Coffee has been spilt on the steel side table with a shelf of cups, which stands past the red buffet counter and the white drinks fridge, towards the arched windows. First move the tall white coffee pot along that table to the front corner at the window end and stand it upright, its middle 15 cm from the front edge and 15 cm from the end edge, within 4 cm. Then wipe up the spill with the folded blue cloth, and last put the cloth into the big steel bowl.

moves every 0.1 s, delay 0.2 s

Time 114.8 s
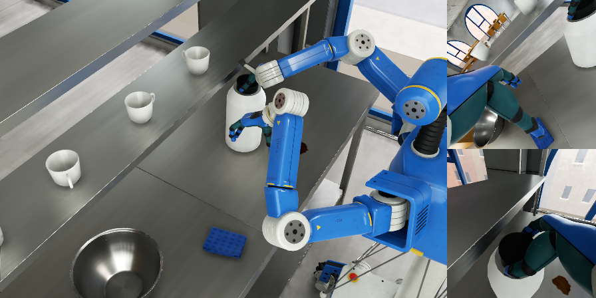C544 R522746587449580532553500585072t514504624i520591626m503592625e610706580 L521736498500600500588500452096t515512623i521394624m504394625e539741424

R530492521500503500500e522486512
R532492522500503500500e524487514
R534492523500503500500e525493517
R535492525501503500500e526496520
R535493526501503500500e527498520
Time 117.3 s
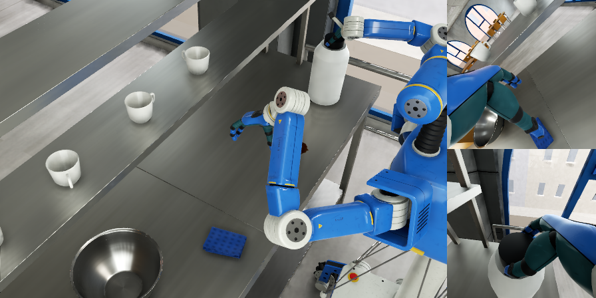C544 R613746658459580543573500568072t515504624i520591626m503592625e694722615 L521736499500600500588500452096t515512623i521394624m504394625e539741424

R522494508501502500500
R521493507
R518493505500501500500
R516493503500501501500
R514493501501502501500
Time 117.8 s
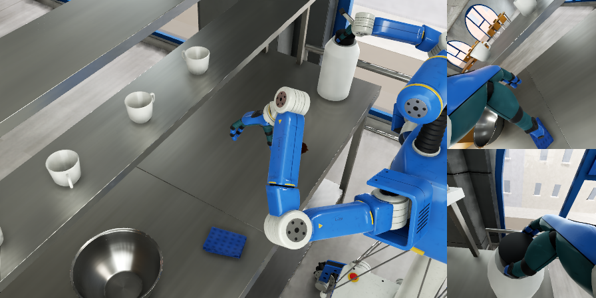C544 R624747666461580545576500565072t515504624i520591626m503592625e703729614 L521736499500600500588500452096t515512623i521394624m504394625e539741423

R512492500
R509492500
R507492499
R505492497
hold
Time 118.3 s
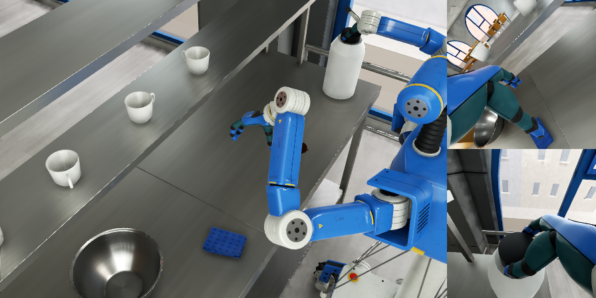C544 R630747669461580546577500564072t515504624i520591626m503592625e707733613 L521736499500600500588500452096t515512623i521394624m504394625e539741423

hold
hold
hold
hold
R501492493
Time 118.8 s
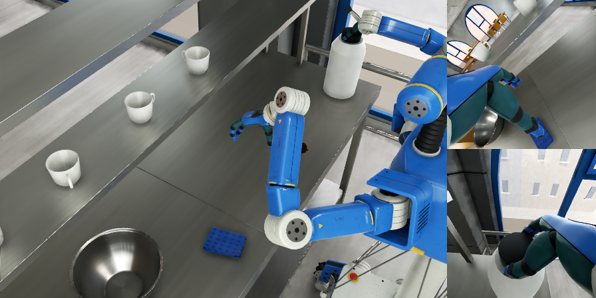C544 R631747669461580546577500564072t515504624i520591626m503592625e707734612 L521736499500600500588500452096t515512623i521394624m504394625e539741423

R501491492
R501491492
R501491493
hold
hold
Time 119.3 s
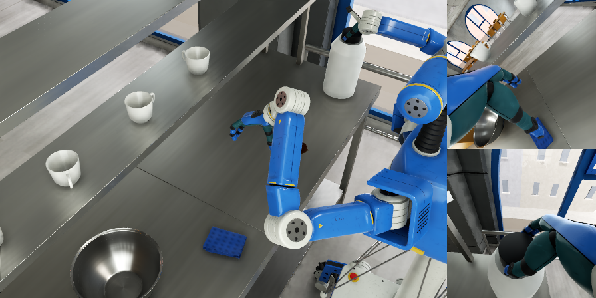C544 R631746668461580546577500564072t515504624i520591626m503592625e707733612 L521736499500600500588500452096t515512623i521394624m504394625e539741423

hold
R502494495
hold
R502495495
R501495495
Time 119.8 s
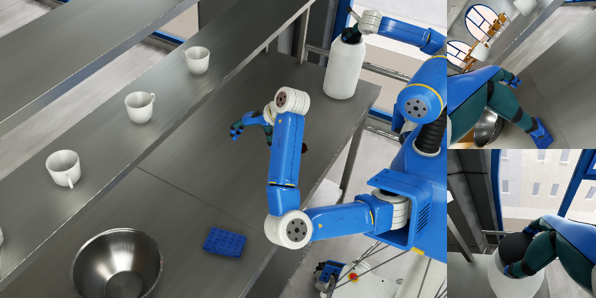C544 R631746668461580546577500564072t515504624i520591626m503592625e707733612 L521736499500600500588500452096t515512623i521394624m504394625e539741423

R501496495
R502496495
R502496495
R502495496
R501496496
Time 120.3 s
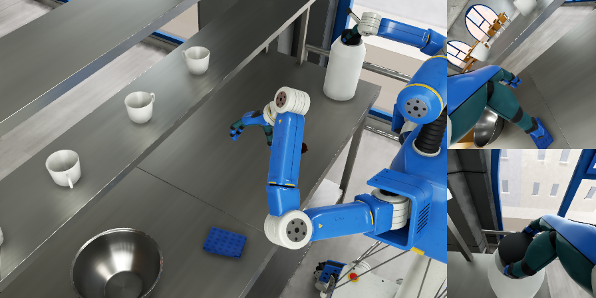C544 R631748668461580546577500564072t515504624i520591626m503592625e708734612 L521736499500600500588500452096t515512623i521394624m504394625e539741423

R501496495
R502496495
R502496495
Rt505534496
R502497496
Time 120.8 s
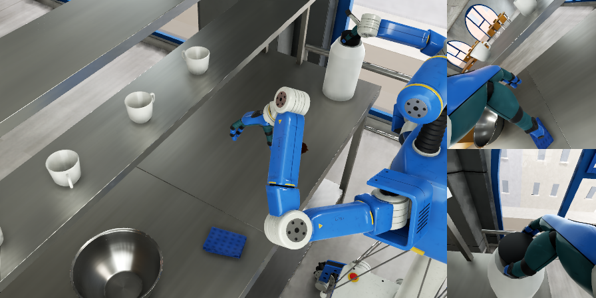C544 R630749668461580546577500564072t515504624i521591626m503592625e708734612 L521736499500600500588500452096t515512623i521394624m504394625e539741423

hold
hold
R502493497
hold
R501494496501500501500
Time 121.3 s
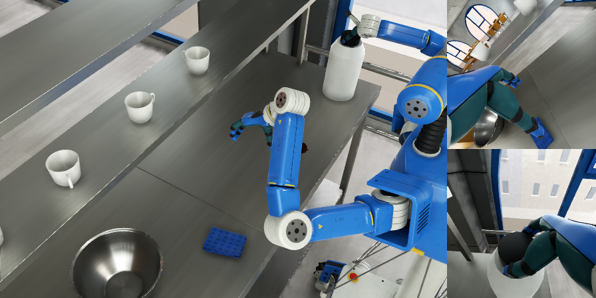C544 R630749667461580546577500564072t516504624i521591626m504592625e708734612 L521736499500600500588500452096t515512623i521394624m504394625e539741423

hold
hold
R502494496
R502493496
hold
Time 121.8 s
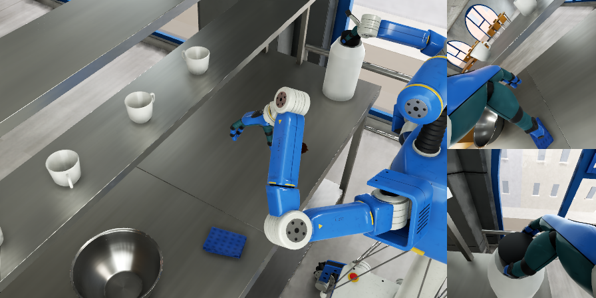C544 R630749667461580547577500564072t515504624i521591626m504592625e708734612 L521736499500600500588500452096t515512623i521394624m504394625e539741424

hold
hold
R501497496t504529497i500479499m500492499
Rt502512500i500491500m500497500
Rt500499500i500501500m500501500
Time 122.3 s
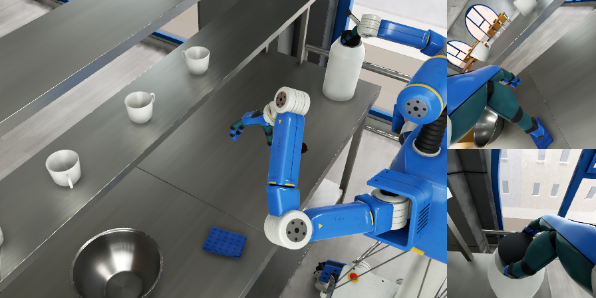C544 R630749668461579547577500564072t515504624i521591626m503592625e708734612 L521736499500600500588500452096t515512623i521394624m504394625e539741423

Rt500497500i500503500m500503500
Rt500496500i500505500m500505500
Rt500487499i500513498m500513500
Rt500486498m500512500
Rt500491498i500507499
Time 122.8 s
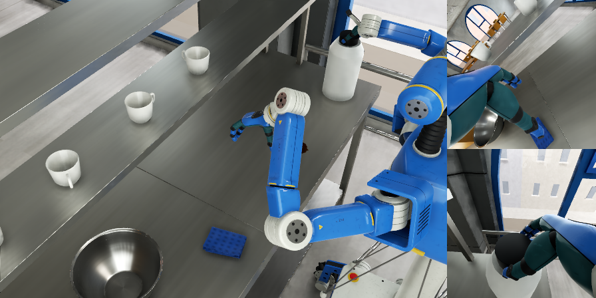C544 R630749667461579547577500564082t515499624i521596626m504596625e708734612 L522736498500600500588500452096t515512623i521394624m504394625e539741423

Rt500497499
hold
hold
hold
hold
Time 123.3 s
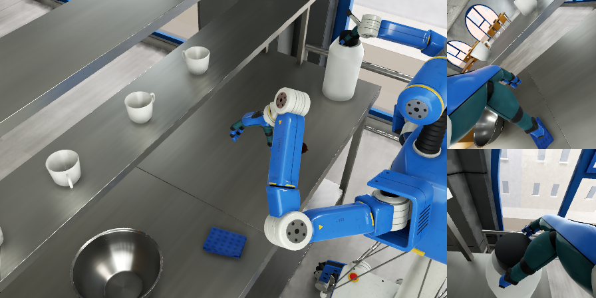C544 R630749667461579547577500564096t515487623i521606624m504606625e708734612 L521736499500600500588500452096t515512623i521394624m504394625e539741424

hold
hold
hold
hold
hold
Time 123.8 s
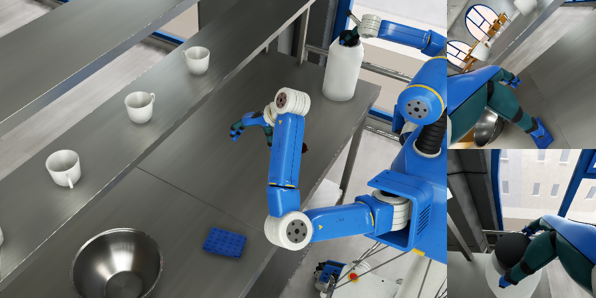C544 R630749667461579547577500564096t515487623i521606624m504606625e708734612 L521736499500600500588500452096t515512623i521394624m504394625e539741424

R500499500
R500500502499500499500
hold
hold
hold
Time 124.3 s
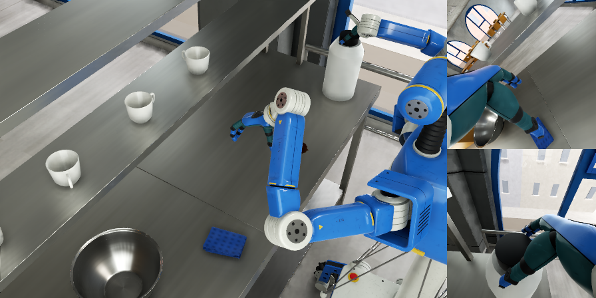C544 R630749668462580546577500564096t515487623i521606624m504606625e708734612 L521736498500600500588500452096t515512623i521394624m504394625e539741424

R502495498501501501500
R503491497502501502500
R504484496502500502500
R504477494503500502500
R504471493504500503500
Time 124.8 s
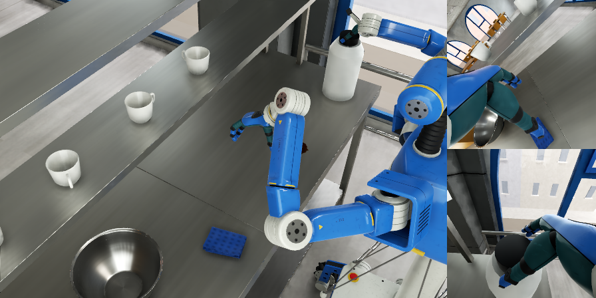C544 R631747667461579548577500564096t515487623i521606624m504606625e708734612 L521736499500600500588500452096t515512623i521394624m504394625e539741424

R504468491504500504500
R504466490504500504500
R504466489505500504500
R504467488505500504500
R503469488505500503500
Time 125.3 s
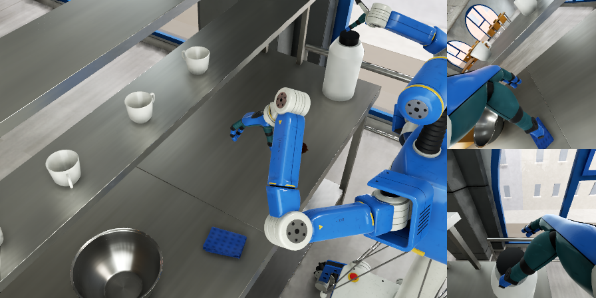C544 R633731664456573553577501564096t515487623i521606624m504606625e708733612 L521736498500600500588500452096t515512623i521394624m504394625e539741424

R503473488504500503500
R502478490503500503500
R502483492503500502500
R502489494502500501500
R501494496501500501500
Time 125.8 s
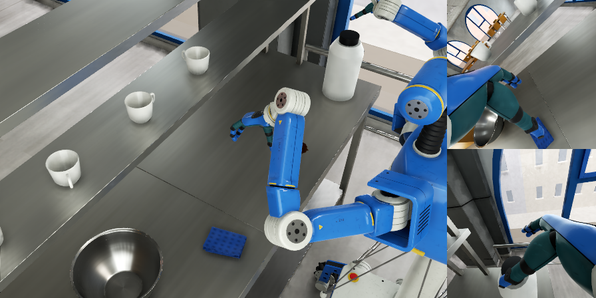C544 R634717658452566558577500564096t515487623i521606624m504606625e707731612 L521736498500600500588500452096t515512623i521394624m504394625e539741424

hold
R501498499
hold
L500499498t500495501i500505501m500506500
L499502496t500489501i500512501m500512500
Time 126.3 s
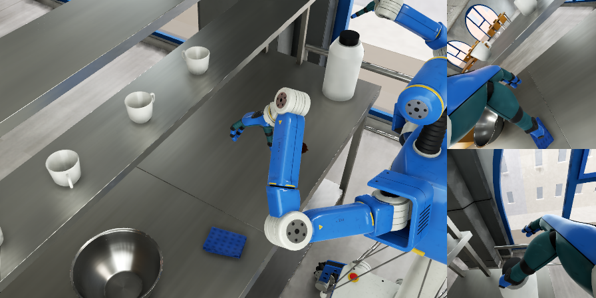C544 R634715658451565559577500564096t515487623i521606624m504606625e707730612 L521736498500600500588500452096t515512623i521394624m504394625e539741424

L498506493t500488501i500514501m500512500e505499488
L496510490500499500500t500496501i500502500m500499500e509497480
L493512487t500490501i500505501m500502500e512496476
L491516485500499500500t500496500i500503500m500505500e513498475
L490520483501498500500t500499499i500502499m500505500e513503476
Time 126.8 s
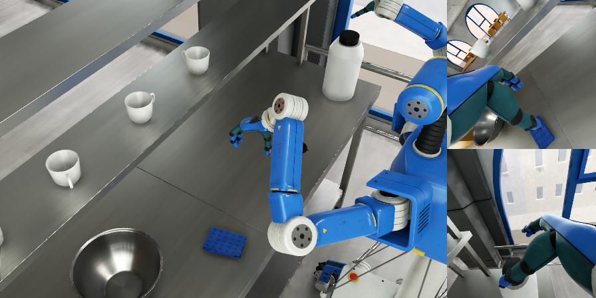C544 R634715658451565559577500564096t515487623i521606624m504606625e707730612 L520739496500600500588500453082t515501625i521406626m504403625e541741419

L489524482501498500500i500498499m500501500e514508474
L488527481500498500500t500487500i500507500m500505500e514511475
L488530480500498500500t500499500i500501500m500501500e516508476
L488532480500498500500t500492500i500506500m500504500e517509476
L489533480500498501500t500506500i500497500m500499500e516511479
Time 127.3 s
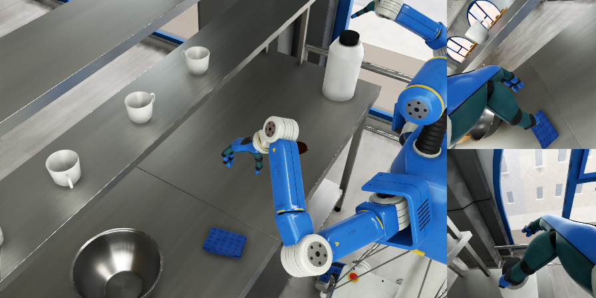C544 R634715658451565559577500564096t515487623i521606624m504606625e707730612 L513753487500600500590500456065t515492625i521412626m504410625e549743405

L489535480500498501500
L489537481500497500500
L489537483500497500500
L491538484500498500500
L492536486500498500500
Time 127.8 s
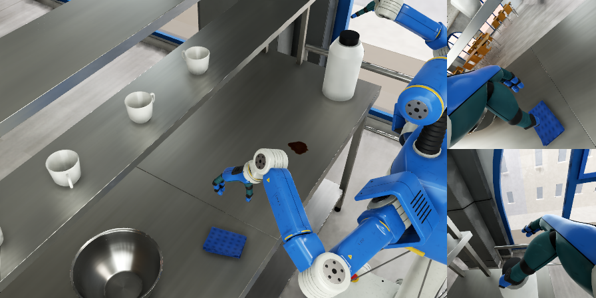C544 R634715657451565559577500564096t515487623i521606624m504606625e707730612 L507772477500600500592500460071t515496625i521410626m504410625e558747393

L493536488500497500500
L493535490
L495533491500498500500
L496531493500498500500
L498527495500498501500
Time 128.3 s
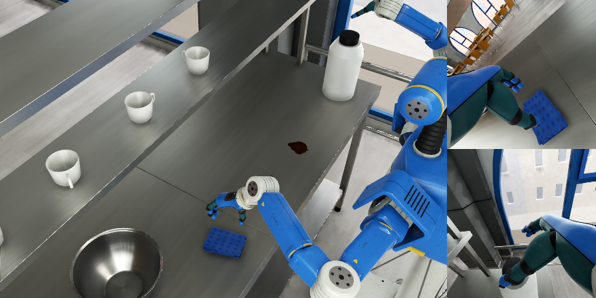C544 R634715657451565559577500564096t515487623i521606624m504606625e707730612 L502793470500600500593500464072t515497625i521410626m504409625e564749387

L499524495500498501500
L499519496
L499516497500499500500
L499512498
L500509498500499500500
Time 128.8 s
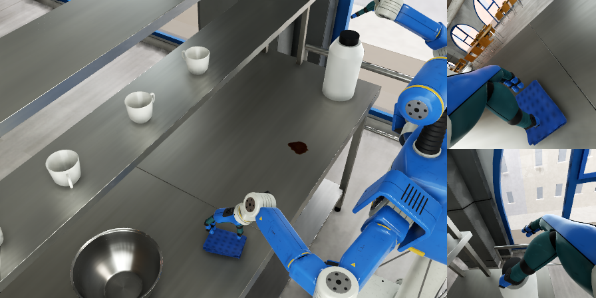C544 R634715657451565559577500564096t515487623i521606624m504606625e707730612 L500806468500600500594500466072t515497625i521410626m504409625e565754386

hold
L501500499
hold
hold
hold
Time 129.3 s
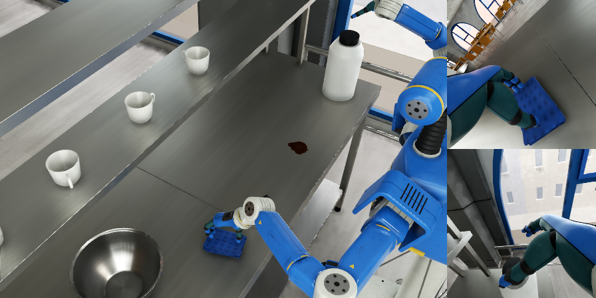C544 R634715657451565559577500564096t515487623i521606624m504606625e707730612 L500810467500600500595500468072t515497625i521410626m504409625e564756386

hold
L501497499
hold
hold
hold
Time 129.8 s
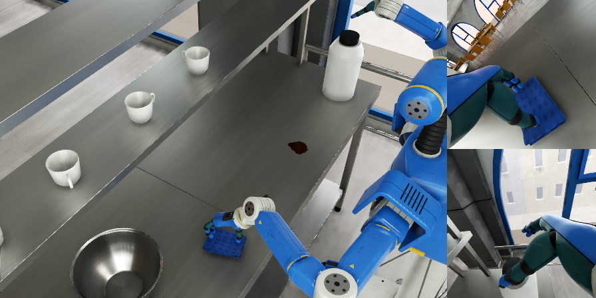C544 R634715657451565559577500564096t515487623i521606624m504606625e707730612 L500810467500600500595500468072t515497625i521410626m504409625e565756386

L501501500
L501505500
L501507499
L501508499
L501509499t500501500
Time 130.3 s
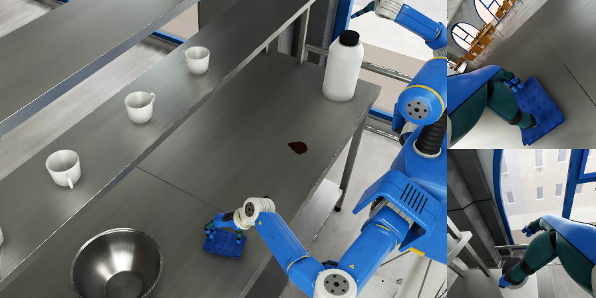C544 R634715657451565559577500564096t515487623i521606624m504606625e707730612 L500811468500600500595500468072t515497625i521410626m504410625e564757386

L501510499t500496500i500503500m500502500
R498499499 L501509499t500491500i500506500m500503500
L501507498t501489500i500507500m500504500
L501506498t501490500i500505500m500503500
L501505498t501493500i500502500m500501500
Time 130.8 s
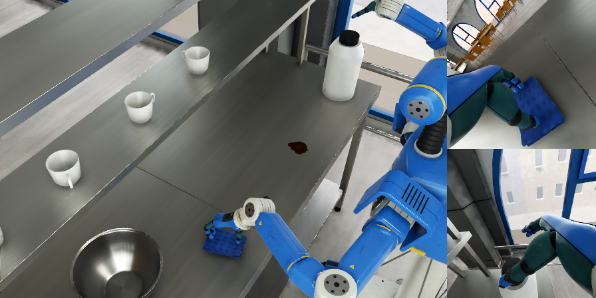C544 R634715658451564559577500564096t515487623i521606624m504606625e707730612 L500812468499600500595501468070t514497625i521412625m504410625e564758386

Lt501496500i500499500
L501504499t500498500m500499500
Lt500499500i500498500
L500504499t500501500m500499500
hold
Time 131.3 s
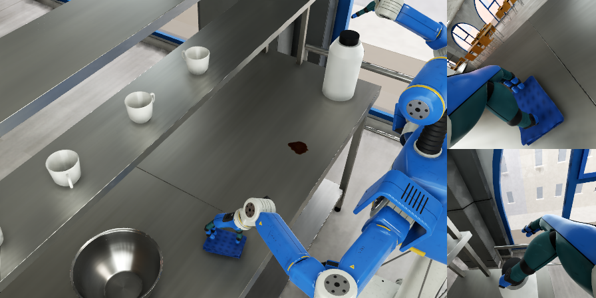C544 R634715658451565559577500564096t515487623i521606624m504606625e707730612 L500811468499600500595500468066t515494624i521413625m504412625e564757386

Li500498500
Lt501501500
Li500497500m500499500
hold
hold
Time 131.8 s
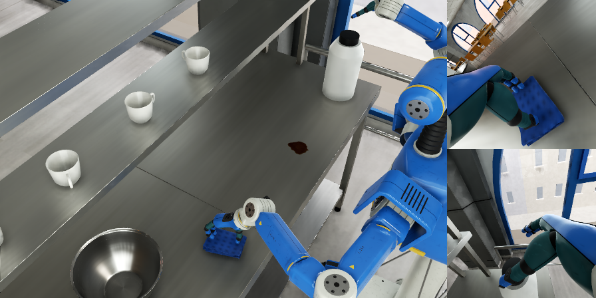C544 R634715658451565559577500564096t515487623i521606624m504606625e707730612 L500812468499600500595501467067t515494624i521413625m504411625e564757386

L501498499500501500500t500503500i500497500m500498500
L501496499500503500500t500509500i500491500m500492501
L501494499500505500500t500515499i500489500m500486501
L501492499500506500500t500514498i500489499m500486500
L501493499501507500500t500509499
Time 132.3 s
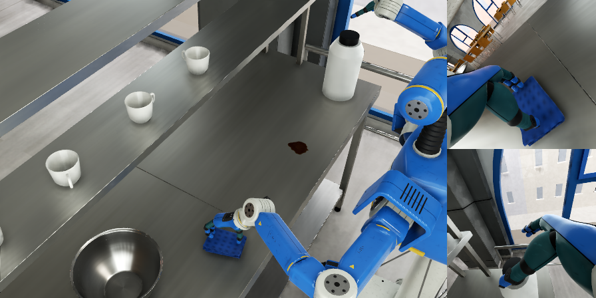C544 R633715658451565559577500564096t515487623i521606624m504606625e707730612 L500811468500600500594500465080t515500624i521405626m504406625e565756386

L501495499501509500500i500495499
L501496499500510500500
L501497499500511500500
L500498499500512500500
L500499499500513500500
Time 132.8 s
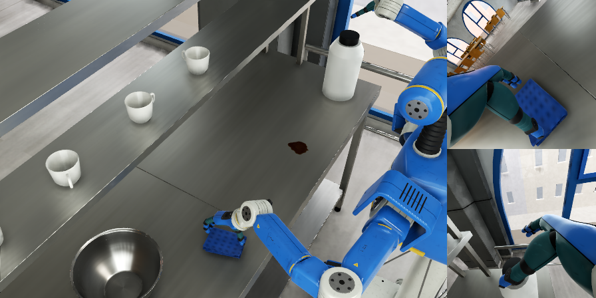C544 R634715657451565559577500564096t515487623i521606624m504606625e707730612 L500808467500600500587500450096t515512623i521394624m504394625e566753385

L501499499500514500500
L501499499500515500500
L500499500501517500500
L500500500501517500500
L501500499500517500500
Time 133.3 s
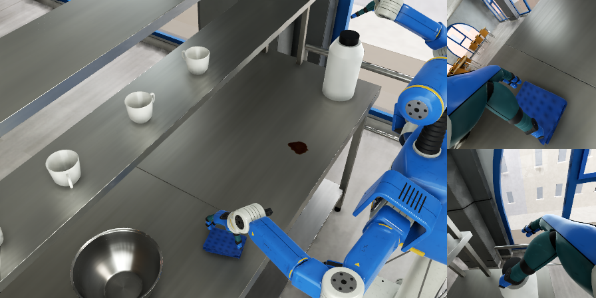C544 R634715657451565559577500564096t515487623i521606624m504606625e707730612 L500809467500600500570500429096t515512623i521394624m504394625e567752384

L501500499500518500500
L501500499500518500500
L501499499500518500500
L500499499500518500500
L500499499500518500500
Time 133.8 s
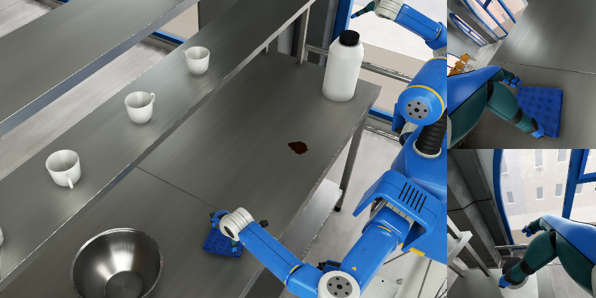C544 R634715657451565559577500564096t515487623i521606624m504606625e707730612 L500809467500600501543501410096t515512623i521394624m504394625e566757385

L501499500500517500500
L501500500500517500500
L501499499500516500500
L501500499499516500500
L501499499499515500500
